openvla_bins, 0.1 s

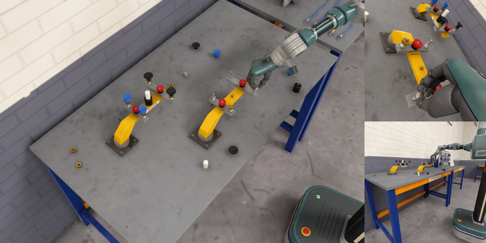R 303 -145 1495, -2 61 79, -100 2 -4, 6, tips 14 36 125, 24 58 126, 6 57 125, -10 43 56, -22 42 51. Base. Camera 2155, -2 -58 -82

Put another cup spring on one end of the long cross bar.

128 130 131 128 128 128 0 128 128 128 128 128 128 128 128 128 128 128 128 128 128 128 128 128 128
